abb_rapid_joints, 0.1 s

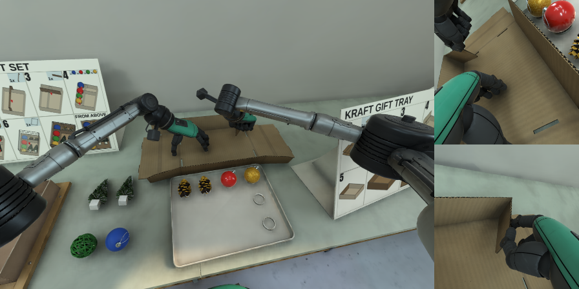R joints 77 39 -79 91 -143 95 -80, 588 -216 50, 0 0 -100, 64 -77 0, 0, tips 32 79 94, 28 109 122, 5 41 64, -10 38 59, -22 38 54. L joints 74 12 -71 55 95 -64 -58, 573 -43 16, 0 -2 -100, -1 100 -2, 96, tips 15 8 123, 21 -103 125, 4 -104 125, -12 -104 122, -28 -101 104. Torso joints 231. Base. Head -14 38. Camera 142 -20 483, 67 -19 -72, -24 -97 3
T_ROB_R: MoveAbsJ [77.0,38.8,-79.1,90.8,-142.7,94.8,-79.7], vmax, fine, tool0;
T_ROB_R: g_MoveTo 0.0;
T_ROB_R: Set_thumb [32.2,78.6,94.2];
T_ROB_R: Set_index [28.4,109.1,122.0];
T_ROB_R: Set_middle [5.1,40.6,63.7];
T_ROB_R: Set_ring [-9.9,37.7,58.7];
T_ROB_R: Set_little [-21.9,37.7,54.4];
T_ROB_L: MoveAbsJ [73.8,12.0,-70.9,55.1,94.8,-64.0,-57.9], vmax, fine, tool0;
T_ROB_L: g_MoveTo 96.0;
T_ROB_L: Set_thumb [15.3,7.7,123.2];
T_ROB_L: Set_index [20.9,-103.4,124.7];
T_ROB_L: Set_middle [4.1,-104.3,125.1];
T_ROB_L: Set_ring [-12.4,-104.4,121.7];
T_ROB_L: Set_little [-27.6,-101.2,104.0];
Set_torso [230.9];
Set_base [0.0,0.0,0.0];
Set_head [-13.9,38.1];

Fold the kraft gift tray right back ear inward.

T_ROB_R: MoveAbsJ [77.0,38.5,-79.2,90.3,-142.7,94.2,-80.2], vmax, fine, tool0;
T_ROB_R: Set_thumb [32.6,78.4,93.9];
T_ROB_R: Set_index [29.2,108.9,121.5];
T_ROB_R: Set_middle [5.0,40.6,63.6];
T_ROB_R: Set_ring [-10.2,37.0,59.4];
T_ROB_R: Set_little [-21.6,37.8,54.3];
T_ROB_L: MoveAbsJ [73.6,11.1,-71.4,53.5,94.5,-64.2,-58.3], vmax, fine, tool0;
T_ROB_L: g_MoveTo 94.8;
T_ROB_L: Set_thumb [15.6,5.8,123.8];
T_ROB_L: Set_index [21.2,-104.3,124.5];
T_ROB_L: Set_middle [3.8,-104.5,126.0];
T_ROB_L: Set_ring [-12.3,-103.7,121.6];
T_ROB_L: Set_little [-27.9,-102.8,103.7];
